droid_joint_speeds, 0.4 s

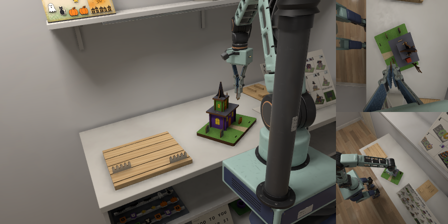R joints 16 18 -8 105 3 58 -135, 449 -176 206, 0 0 -100, 94 34 0, 3. Torso joints 389. Base. Camera -417 529 650, 83 -34 -44, -42 -90 -10

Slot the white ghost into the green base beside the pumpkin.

[0.12, 0.49, -0.05, -0.39, 0.12, -0.09, -0.43, 1.00, 0.000, 0.000, 0.000, 0.000]
